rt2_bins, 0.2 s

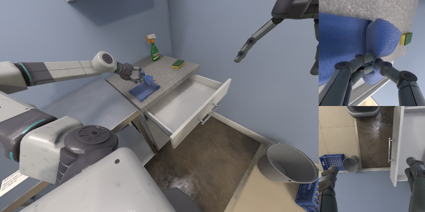R 556 97 1152, 0 0 -100, 0 100 0, 126, tips 0 -75 146, 12 74 147, -12 74 147. L 448 637 973, 67 1 -74, 74 1 67, 0, tips 0 14 145, 12 -3 146, -12 -3 145. Camera 183 75 1320, 36 59 -72, 73 -66 -18

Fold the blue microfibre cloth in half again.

0 128 128 128 128 128 128 0 128 128 128 128 128 128 128 128 128 113 128 112 128 128 128 255 128 128 128 128 128 128 128 128 128
